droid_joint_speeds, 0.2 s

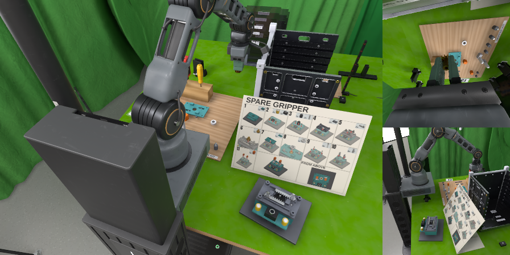R joints 14 31 95 0 53 74, 534 -114 286, 1 0 -100, -100 -4 -1, 13. Torso joints 592. Base. Camera -363 -300 851, 63 31 -71, 37 -93 -7

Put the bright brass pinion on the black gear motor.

[0.10, -0.63, 0.28, -0.01, 0.35, -0.14, 1.00, 0.000, 0.000, 0.000, 0.00]
